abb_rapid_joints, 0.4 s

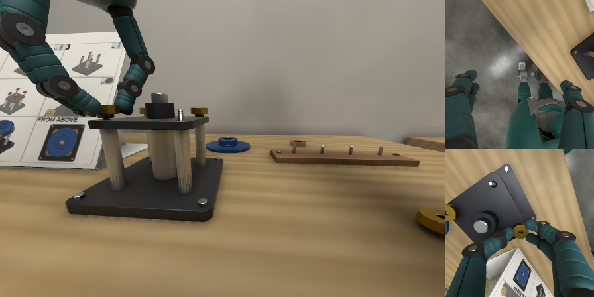R joints 152 58 -106 122 -58 69 154, 370 -71 111, 0 0 -100, -32 95 0, 17, tips 0 -17 146, 12 16 147, -12 17 147. L joints 120 72 -54 129 -58 102 1, 331 149 179, 0 0 -100, 0 -100 0, 126, tips 0 75 145, 12 -74 147, -12 -74 147. Torso joints 404. Base. Camera 170 -60 101, 74 -62 -26, -65 -76 0
T_ROB_R: MoveAbsJ [151.9,58.4,-105.9,122.5,-57.9,69.0,153.6], vmax, fine, tool0;
T_ROB_R: g_MoveTo 16.7;
T_ROB_R: Set_thumb [0.0,-17.4,145.7];
T_ROB_R: Set_index [11.5,16.1,146.8];
T_ROB_R: Set_middle [-11.5,16.7,146.7];
T_ROB_L: MoveAbsJ [120.5,72.1,-54.4,129.2,-57.5,102.1,0.8], vmax, fine, tool0;
T_ROB_L: g_MoveTo 126.1;
T_ROB_L: Set_thumb [0.0,75.1,145.4];
T_ROB_L: Set_index [11.5,-74.1,146.5];
T_ROB_L: Set_middle [-11.5,-74.1,146.5];
Set_torso [404.2];
Set_base [0.0,0.0,0.0];

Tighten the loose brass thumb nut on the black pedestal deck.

T_ROB_R: MoveAbsJ [147.4,59.5,-99.2,121.9,-59.5,73.6,118.1], vmax, fine, tool0;
T_ROB_R: g_MoveTo 24.7;
T_ROB_R: Set_thumb [0.0,-22.1,145.3];
T_ROB_R: Set_index [11.5,21.0,146.3];
T_ROB_R: Set_middle [-11.5,20.9,145.9];
T_ROB_L: MoveAbsJ [120.3,72.1,-54.4,129.2,-57.6,102.0,0.8], vmax, fine, tool0;
Set_base [-0.1,-0.1,0.0];
